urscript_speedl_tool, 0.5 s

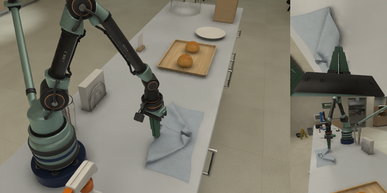R 36 658 645, 10 99 3, -79 6 61, 2. Camera 705, 0 60 80, 100 1 0

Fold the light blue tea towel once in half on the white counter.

speedl(in_tool([0.000, -0.006, -0.011, 0.00, 0.01, 0.03]), a=5)
rq_move(255)
